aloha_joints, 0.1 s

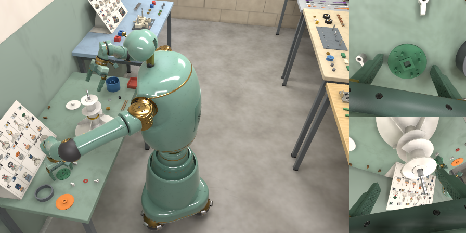R joints 77 31 -47 129 113 -122 73, 451 -60 1024, 33 43 -84, -79 62 1, 110. L joints 101 49 -124 88 109 -66 22, 518 333 736, -1 0 -100, 57 82 0, 90. Torso joints 249. Base. Camera -220 1118 1992, 13 -72 -69, -98 -19 0
[1.755, 0.851, -2.156, 1.533, 1.895, -1.144, 0.393, 0.82, 1.348, 0.538, -0.820, 2.253, 1.978, -2.125, 1.272, 1.00, 0.249, 0.000, 0.000, 0.000]

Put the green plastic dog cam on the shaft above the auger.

[1.746, 0.848, -2.155, 1.526, 1.890, -1.135, 0.388, 0.82, 1.197, 0.621, -0.661, 2.245, 1.942, -2.071, 1.042, 1.00, 0.249, 0.000, 0.000, 0.000]
